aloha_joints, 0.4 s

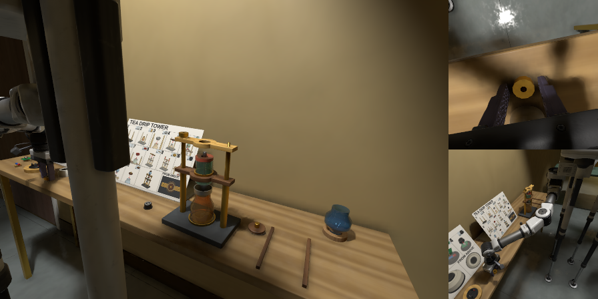R joints -90 80 100 51 91 76 44, 527 596 16, 0 0 -100, 10 99 0, 43. Torso joints 658. Base. Camera -72 -369 432, 92 26 -28, 29 -96 6
[-1.568, 1.397, 1.752, 0.882, 1.592, 1.326, 0.772, 0.39, 0.658, 0.000, 0.000, 0.000]

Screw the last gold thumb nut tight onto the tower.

[-1.568, 1.395, 1.753, 0.881, 1.593, 1.323, 0.773, 0.14, 0.658, 0.000, 0.000, 0.000]
